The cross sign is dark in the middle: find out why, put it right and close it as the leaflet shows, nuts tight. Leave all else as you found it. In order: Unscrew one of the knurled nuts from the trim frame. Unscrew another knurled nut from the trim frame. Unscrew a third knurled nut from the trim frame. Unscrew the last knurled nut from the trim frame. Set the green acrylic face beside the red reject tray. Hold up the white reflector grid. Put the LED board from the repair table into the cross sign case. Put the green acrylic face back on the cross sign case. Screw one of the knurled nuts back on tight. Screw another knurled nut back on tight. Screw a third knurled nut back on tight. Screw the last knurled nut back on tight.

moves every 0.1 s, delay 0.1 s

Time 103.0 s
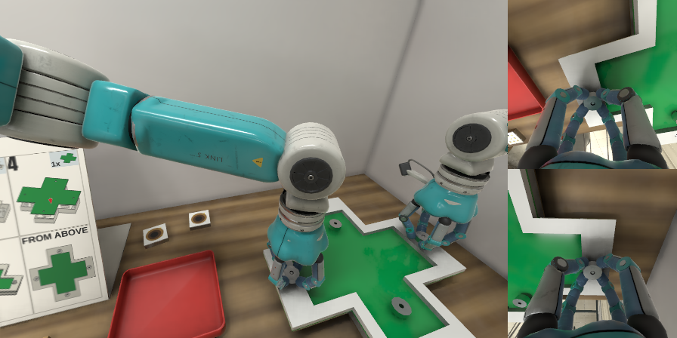C532 R581581319500600500596500471020t500483623i517500622m500517623r484500623e597495256 L514582300500600500557500582019t500517622i516500622m500484622r483500622e443515307 E522531

R500498499500448500500 L501498499501447500500
R500498499500447500500 L501498499500448500500
R500498499501447500500 L501498499500448499500
R500498499501447500500 L501498499500447499500e498520484
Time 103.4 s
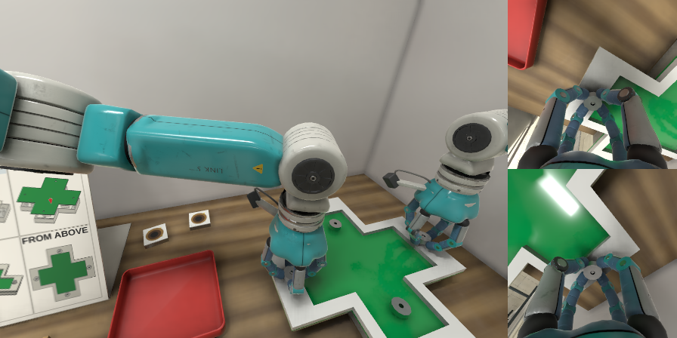C532 R581581319500600500588500547020t500483623i517500622m500517623r484500623e597495256 L514582300500600500483500599019t500517622i516500622m500484622r483500622e442521303 E522531

R500499499500448500500 L501498500501447500500
R499498499500448500500 L500498500501448500500
R499498499500447500500 L500498500500448500500
R499499499500451500500 L500499500500451500500
